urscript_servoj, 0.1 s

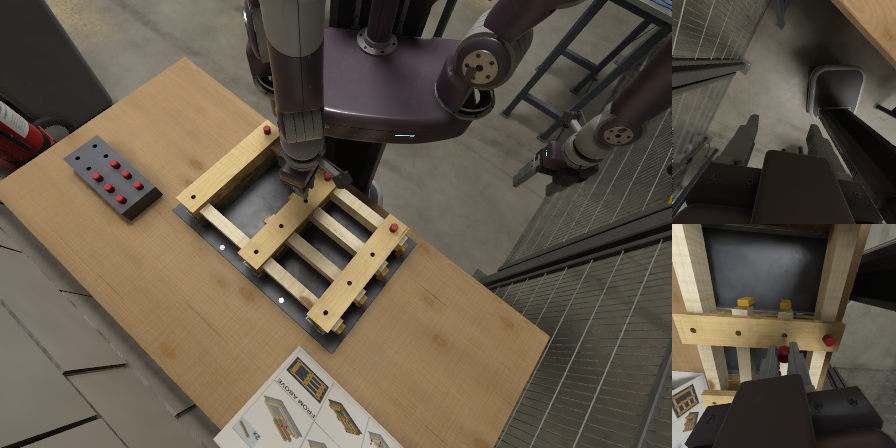R joints -17 10 22 142 0 6 128, 256 -130 168, 0 0 -100, -93 36 0, 16. L joints 59 11 31 127 0 12 -71, 188 404 156, 0 0 -100, -20 -98 0, 69. Torso joints 782. Base. Camera 562 -85 768, -36 4 -93, -6 100 7
servoj([-0.2898, 0.1794, 0.3823, 2.4805, -0.0018, 0.0974, 2.2347]) # right
rq_move(210) # right
servoj([1.0348, 0.1859, 0.5353, 2.2134, -0.0010, 0.2082, -1.2387]) # left
rq_move(67) # left
set_torso([0.782])
set_base([0.000, 0.000, 0.0000])

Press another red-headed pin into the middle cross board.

servoj([-0.2895, 0.2202, 0.4164, 2.4624, -0.0044, 0.0377, 2.2367]) # right
rq_move(254) # right
servoj([1.0350, 0.1802, 0.5306, 2.2159, -0.0012, 0.2168, -1.2385]) # left
set_torso([0.780])
set_base([0.000, 0.000, 0.0004])
